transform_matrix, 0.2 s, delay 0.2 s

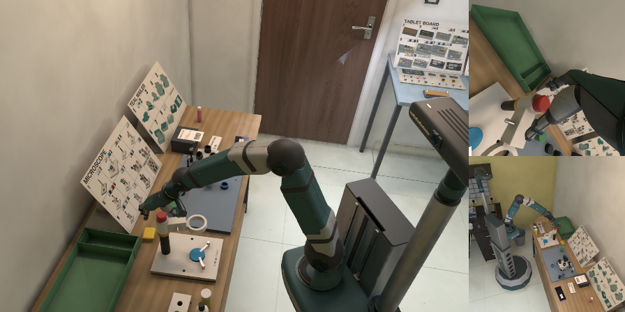R 469 -366 231, -18 -19 -96, 93 -36 -10, 96, tips 15 -11 123, 24 102 125, 7 105 126. Base. Camera 571 571 1321, -27 -70 -66, -94 33 4
matrix: 0.326 0.928 -0.181 0.469 0.914 -0.359 -0.192 -0.366 -0.243 -0.103 -0.965 0.231; gripper: 0.096; thumb: 0.015 -0.011 0.123; index: 0.024 0.102 0.125; middle: 0.007 0.105 0.126
base: 0.000 0.000 0.000

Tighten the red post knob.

matrix: 0.327 0.928 -0.180 0.470 0.914 -0.359 -0.191 -0.366 -0.242 -0.102 -0.965 0.231; gripper: 0.068; thumb: 0.015 0.004 0.124; index: 0.024 0.086 0.126; middle: 0.007 0.084 0.125
